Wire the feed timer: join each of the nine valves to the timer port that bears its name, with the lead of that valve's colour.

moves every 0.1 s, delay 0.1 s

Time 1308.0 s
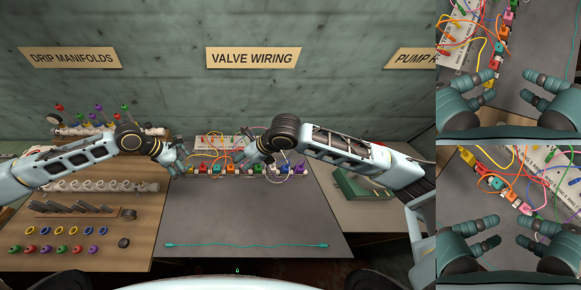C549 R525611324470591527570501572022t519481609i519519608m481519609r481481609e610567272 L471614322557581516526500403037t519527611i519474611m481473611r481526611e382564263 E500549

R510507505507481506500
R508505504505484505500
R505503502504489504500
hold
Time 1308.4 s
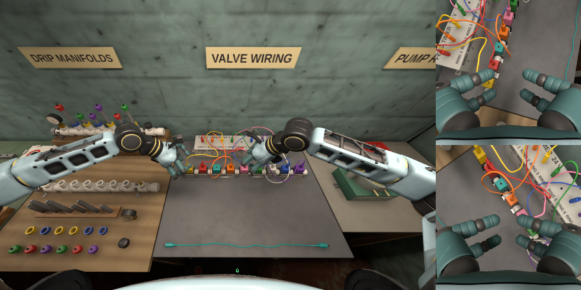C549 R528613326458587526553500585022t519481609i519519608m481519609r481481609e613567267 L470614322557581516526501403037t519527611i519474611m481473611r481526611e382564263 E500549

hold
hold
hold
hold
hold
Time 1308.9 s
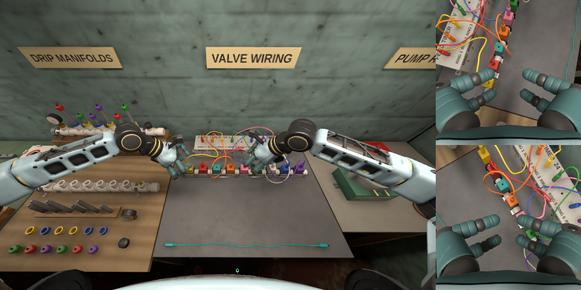C549 R528613326456586526550500586022t519481609i519519608m481519609r481481609e614567266 L471614322557581516526501403037t519527611i519474611m481473611r481526611e382564263 E500549

hold
R499500499
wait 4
B494498499
B488497498
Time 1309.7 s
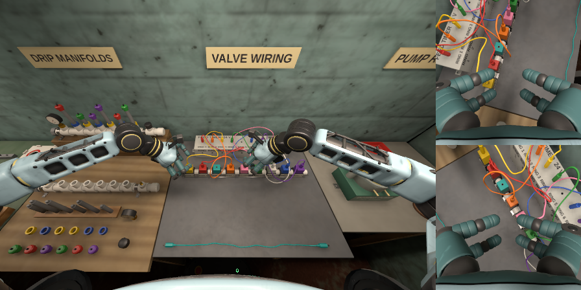C549 R528613326456586526550500586022t519481609i519519608m481519609r481481609e614567266 L471614322557581515526500403037t519527611i519474611m481473611r481526611e382564263 E500549

B487497498
hold
hold
hold
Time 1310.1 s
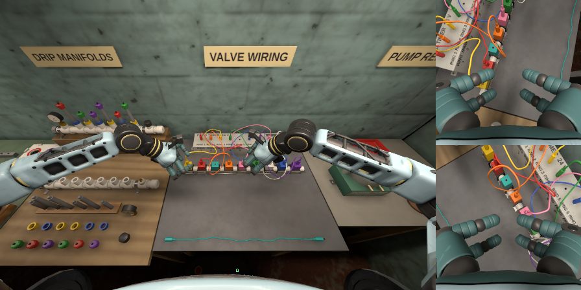C549 R528613327456586526550499586022t519481609i519519608m481519609r481481609e613568269 L470613323557581516526501403037t519527611i519474611m481473611r481526611e381564265 E500549

hold
R500499498
hold
hold
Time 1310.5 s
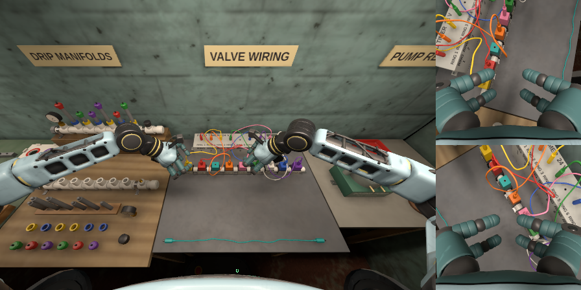C549 R528613326456586525550500586022t519481609i519519608m481519609r481481609e614567266 L471614322557581515526500403037t519527611i519474611m481473611r481526611e382564263 E500549

hold
hold
hold
hold
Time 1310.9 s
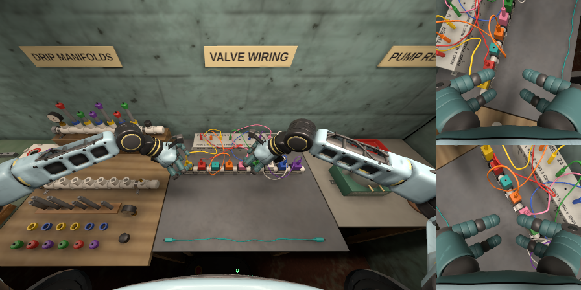C549 R528613326456586525550500586022t519481609i519519608m481519609r481481609e614567266 L471614322557581516526500403037t519527611i519474611m481473611r481526611e382564263 E500549

hold
R506502493500499498500t500501499i500499499m500498499r500502499
R513506488499497495500t500505497i500492496m500492496r500508496
R525512478497495490500t500502499i500497499m500496498r500504498
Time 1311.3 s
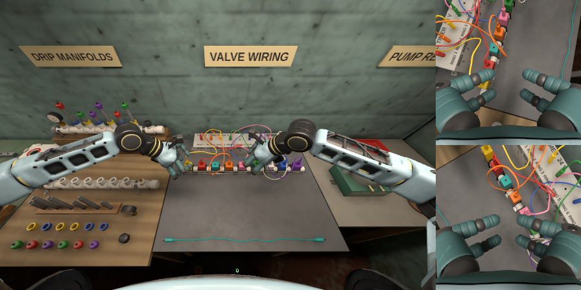C549 R529614325457587525550500587021t519482608i519519608m481518609r481482609e615567265 L471614322557581516526501403037t519527611i519474611m481473611r481526611e382564263 E500549

R534516469496493487500t500507496i500490494m500490494r500510494
R543520462495492483500t500501500i500499500m500498500r500502500
R548522458495491482500t500499502i500502503m500503503r500497503
R550523456494490480500
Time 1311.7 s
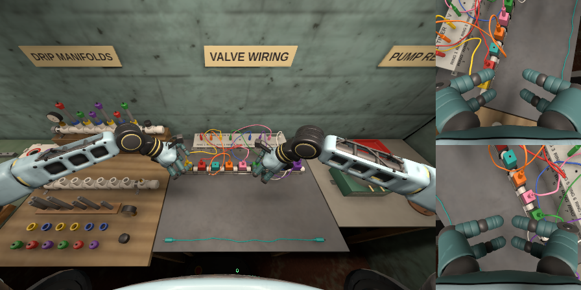C549 R540619316468593519543496590009t519487606i519512605m481511605r481489605e619564258 L471614322557581516526501403037t519527611i519474611m481473611r481526611e382564263 E500549

R551524455494490480500
R551524454494490479500
R551525454494490479500
R552526457494490479500
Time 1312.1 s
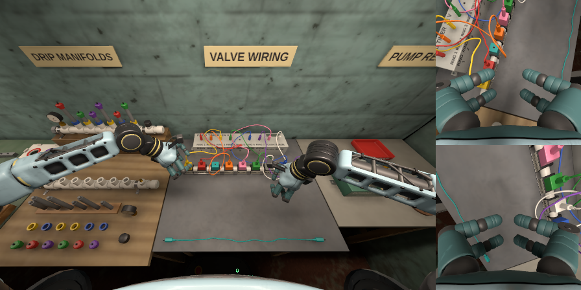C549 R557627302488599511532493595015t519484609i519515609m481516609r481484609e624560248 L470614322557581516526500403037t519527611i519474611m481473611r481526611e382564263 E500549

R553528459494490479500
R553530462494490480500
R553532463494490479500
R550533462494489479500
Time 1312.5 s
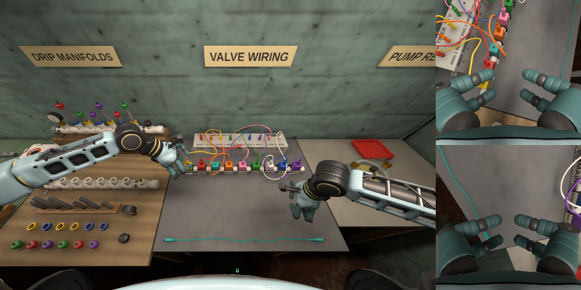C549 R574636289509599505520493598015t519484609i519516609m481516609r481484609e626557240 L470614322557581516526501403037t519527611i519474611m481473611r481526611e382564264 E500549

R547533459494489479500
R543531457494490479500
R537527458495490480500
R529521464495492483500
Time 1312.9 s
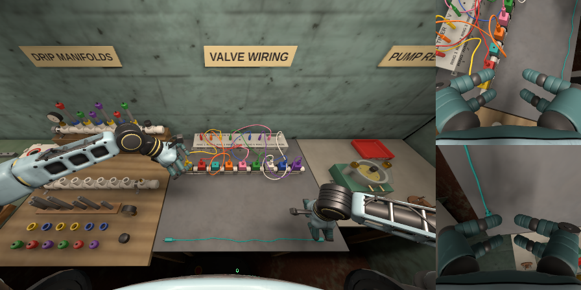C549 R590647277531595501507496600015t519484609i519516609m481516609r481484609e626557236 L470614322557581516526501403037t519527611i519474611m481473611r481526611e382564264 E500549

R520514472497494487500
R512508483
R505503491499498496500
R502501496
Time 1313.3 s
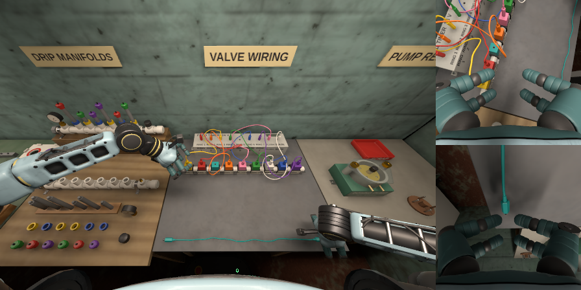C549 R597651268543590501500499600015t519484609i519516609m481516609r481484609e626558235 L470614322557581516526501403037t519527611i519474611m481473611r481526611e382564264 E500549

hold
hold
hold
R498504499
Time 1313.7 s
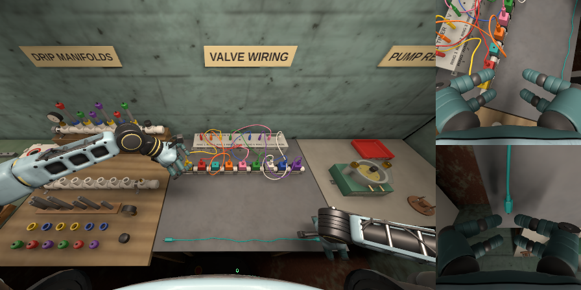C549 R597652268544590500500500600015t519484609i519516609m481516609r481484609e626558235 L470614322557581516526501403037t519527611i519474611m481473611r481526611e382564264 E500549

R496509498
R494516498
R493521498
R495521498
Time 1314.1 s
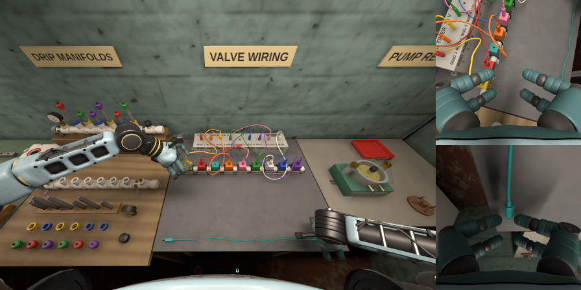C549 R596656268544590500500500600015t519484609i519516609m481516609r481484609e625562238 L470614322557581516526501403037t519527611i519474611m481473611r481526611e382564264 E500549

R497518499
R499513499
R499509499
hold
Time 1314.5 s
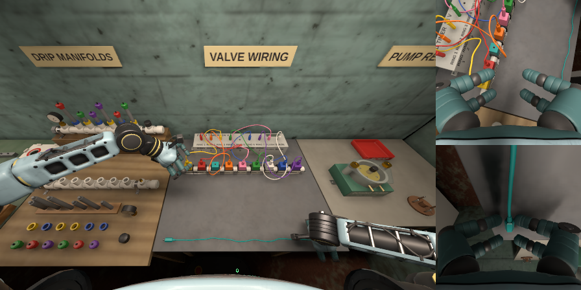C549 R595660268544590500500500600015t519485608i519515608m481516609r481484609e625565239 L471614322557581516526501403037t519527611i519474611m481473611r481526611e382564264 E500549

Ri500501501
Rt500499502i500502502
Rt500498503i500502503
hold
hold
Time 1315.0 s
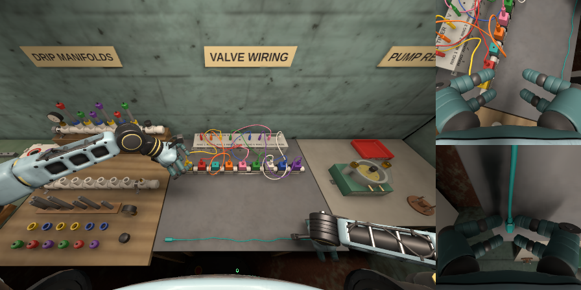C549 R595661268543590500500500600014t518485607i519515607m481516609r481484609e625564240 L471614323557581516526501403037t519527611i519474611m481473611r481526611e382564264 E500549

Rt500503502i500497502m500495500r500505500
hold
Rt500503502i500497502m500495500
Rt500503502i500497502m500495500r500505500
Rt500503502i500497502m500495500r500505500
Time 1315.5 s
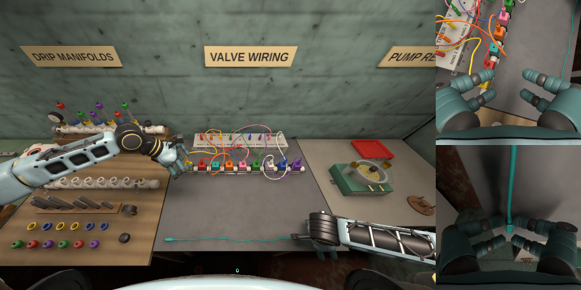C549 R595661268543590500500500600007t518489607i519512607m481511609r481489609e625565240 L471614323557581516526501403037t519527611i519474611m481473611r481526611e382564264 E500549

Rt500503502i500497502m500495500r500505500
Rt500503502i500497502m500495500r500505500
R501504499499500499500t500502499i500496498m500495496r500505496
Rt501509493i500485489m500485486r500515486
